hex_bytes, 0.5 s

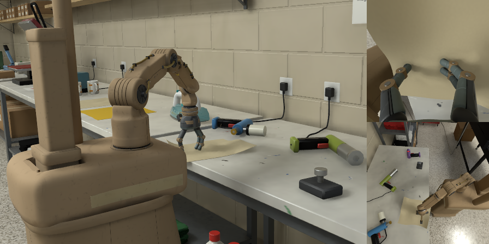R 13 430 1599, 0 100 0, 85 0 53, 53, tips 0 -39 124, 10 28 122, -10 30 123. Camera 445, -1 20 98, 100 4 0

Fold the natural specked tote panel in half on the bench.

8AA80680280080080049D8006807FC80096981E80095181D
